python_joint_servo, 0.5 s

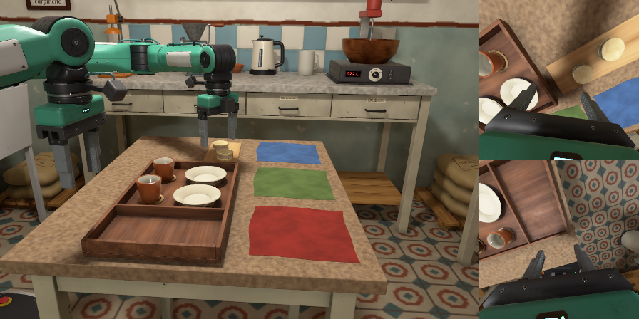R joints 89 17 -79 90 -92 101 -118, 593 -8 141, 0 0 -100, 18 -98 0, 60. L joints 86 60 -83 88 88 -93 7, 628 437 87, 0 0 -100, 34 94 0, 92. Torso joints 527. Base. Camera 1058 -435 373, -37 87 -34, 92 39 1
right.servo_j([1.545, 0.301, -1.371, 1.568, -1.601, 1.757, -2.057])
right.gripper.move(0.060)
left.servo_j([1.500, 1.051, -1.442, 1.531, 1.530, -1.630, 0.124])
left.gripper.move(0.092)
torso.move(0.527)
base.move(0.000, 0.000, 0.000)

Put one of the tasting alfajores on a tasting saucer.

right.servo_j([1.538, 0.303, -1.376, 1.570, -1.607, 1.750, -2.058])
left.servo_j([1.452, 1.131, -1.436, 1.478, 1.519, -1.587, -0.011])
left.gripper.move(0.079)
torso.move(0.532)
